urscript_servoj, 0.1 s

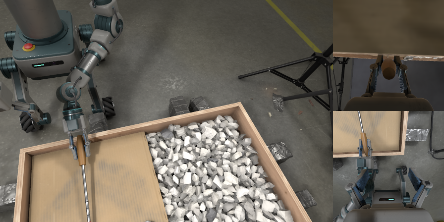R joints 87 20 -71 102 -121 101 -106, 522 -27 481, 0 0 -100, 0 -100 0, 96. L joints 30 10 -38 88 -40 -43 63, 566 90 284, 82 0 -58, 0 100 0, 28. Torso joints 20. Camera 884 248 981, -50 22 -83, 29 95 8
servoj([1.5195, 0.3456, -1.2442, 1.7878, -2.1153, 1.7670, -1.8492]) # right
rq_move(0) # right
servoj([0.5216, 0.1814, -0.6695, 1.5404, -0.7058, -0.7447, 1.0952]) # left
rq_move(180) # left
set_torso([0.020])

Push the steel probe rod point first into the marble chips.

servoj([0.5300, 0.2307, -0.6851, 1.6611, -0.5795, -0.8509, 1.0008]) # left
rq_move(255) # left
